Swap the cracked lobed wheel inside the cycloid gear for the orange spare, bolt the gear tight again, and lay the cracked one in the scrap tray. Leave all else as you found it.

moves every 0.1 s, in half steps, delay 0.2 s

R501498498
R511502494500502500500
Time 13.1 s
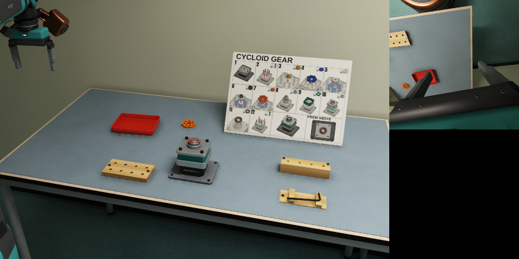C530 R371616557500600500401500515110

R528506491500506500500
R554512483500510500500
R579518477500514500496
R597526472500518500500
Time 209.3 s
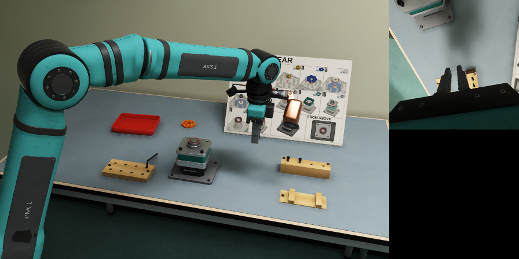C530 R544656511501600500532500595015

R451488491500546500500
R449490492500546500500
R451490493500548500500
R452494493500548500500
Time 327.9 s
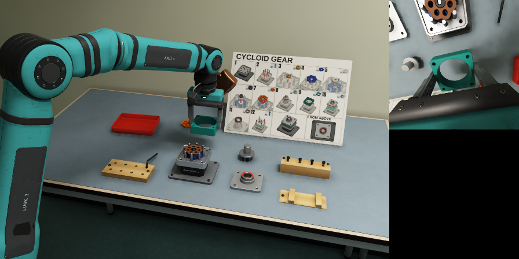C530 R508665548500600500403500525084

R497572501
R496556498
R497538497
R499520497
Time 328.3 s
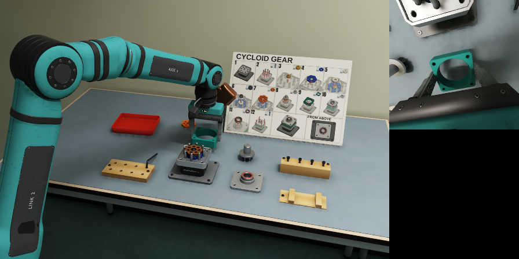C530 R508679550500600500403500525084

R498510499
R498504499
hold
hold
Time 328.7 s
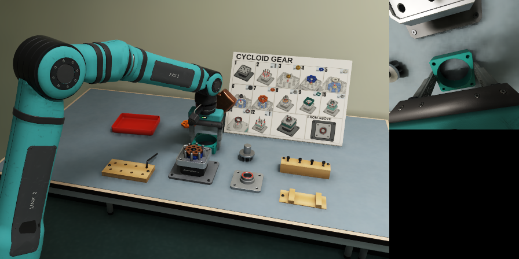C530 R508684550500600500403500525084

hold
R498498499500500500516
hold
hold
hold
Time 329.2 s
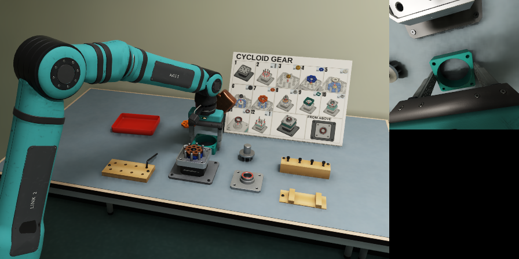C530 R508684550500600500403500525096

hold
R499496497
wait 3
R498482499
R498468499500500500503
R496446498500496500500
R495432496500490500493
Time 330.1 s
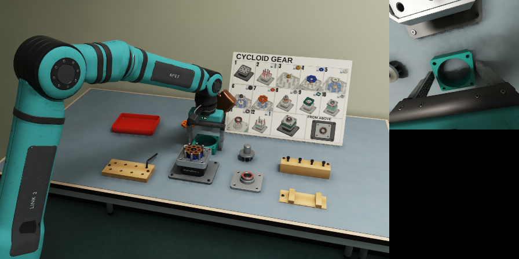C530 R508684550500600500403500525100

R492428490501478498500
R491432482500466500496
R489434477500458500500
R490436478500456500497
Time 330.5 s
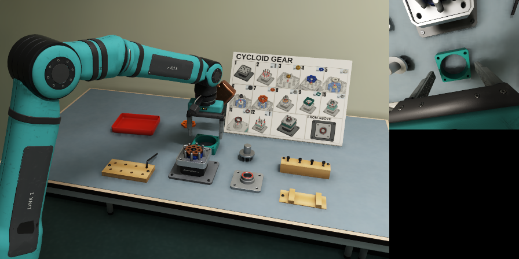C530 R507674550500600500402500520095

R488448474500454500500
R487462472500454500500
R485476466500454500500
R485484462500456500495
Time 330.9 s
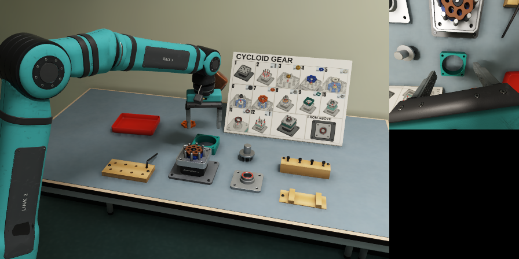C530 R506664546500600500400500495088

R485490462500456500500
R484492464500454500497
R482494463500454500500
R482496463500454500497
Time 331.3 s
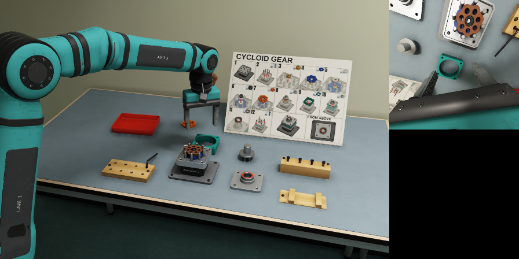C530 R504661540500600500405500468083

R482494463500456500500
R482492463500456500500
R482492463500454500500
R482492463500454500495
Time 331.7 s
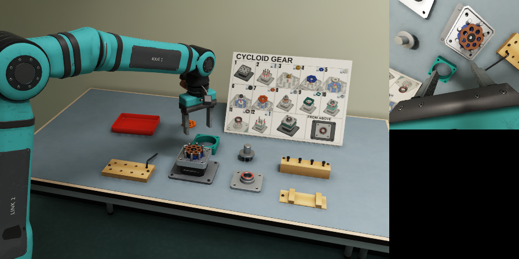C530 R501661534500600500417500444077

R483492461500454500500
R485494462500456500497
R485494462500456500500
R485496462500456500500
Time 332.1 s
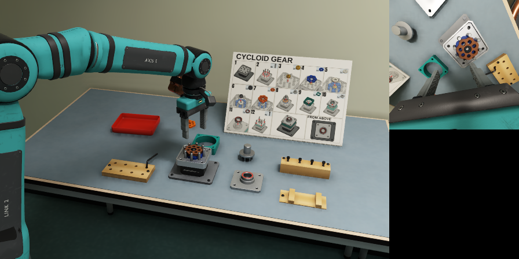C530 R498660528500600500435500424072

R484504459498456499500
R486508458498458499497
R489512462500466500500
R494514471499474502500
